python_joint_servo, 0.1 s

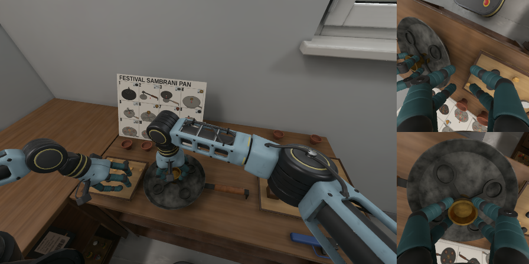R joints 77 -15 -87 68 76 -91 -28, 392 162 96, 0 0 -100, -35 94 0, 28, tips 19 -23 130, 19 22 131, -19 24 131, -19 -23 131. L joints 66 113 -86 138 99 -48 -50, 324 314 106, 26 -38 -89, -31 84 -45, 23, tips 19 19 131, 19 -20 131, -19 -19 131, -19 20 131. Torso joints 643. Base. Head 12 45. Camera 132 20 585, 69 15 -71, 21 -98 0
right.servo_j([1.351, -0.260, -1.512, 1.184, 1.329, -1.589, -0.495])
right.gripper.move(0.028)
right.move_thumb(0.019, -0.023, 0.130)
right.move_index(0.019, 0.022, 0.131)
right.move_middle(-0.019, 0.024, 0.131)
right.move_ring(-0.019, -0.023, 0.131)
left.servo_j([1.146, 1.974, -1.496, 2.416, 1.733, -0.831, -0.874])
left.gripper.move(0.023)
left.move_thumb(0.019, 0.019, 0.131)
left.move_index(0.019, -0.020, 0.131)
left.move_middle(-0.019, -0.019, 0.131)
left.move_ring(-0.019, 0.020, 0.131)
torso.move(0.643)
base.move(0.000, 0.000, 0.000)
head.move(0.210, 0.784)

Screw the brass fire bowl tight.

right.servo_j([1.330, -0.263, -1.485, 1.183, 1.296, -1.614, 0.111])
right.gripper.move(0.014)
right.move_thumb(0.018, -0.008, 0.125)
right.move_index(0.019, 0.000, 0.122)
right.move_middle(-0.019, -0.001, 0.121)
right.move_ring(-0.019, 0.001, 0.121)
left.servo_j([1.145, 1.973, -1.496, 2.416, 1.732, -0.831, -0.873])
left.move_middle(-0.019, -0.020, 0.131)
